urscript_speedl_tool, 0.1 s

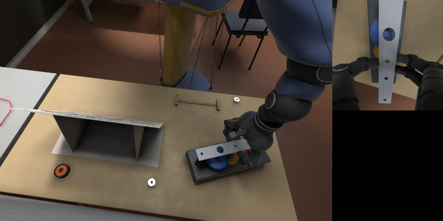R 262 532 194, 0 100 0, -23 0 97, 33, tips 0 -29 158, 15 26 160, -15 26 160. Base. Camera 1472, 4 85 53, 100 -4 0

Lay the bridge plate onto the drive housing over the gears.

speedl(in_tool([-0.002, -0.024, 0.035, 0.00, 0.00, 0.00]), a=5)
rq_move(225)
set_thumb([0.000, 0.000, 0.000])
set_index([0.000, 0.000, 0.000])
set_middle([0.000, 0.000, 0.000])
set_base([0.000, 0.000, 0.00])
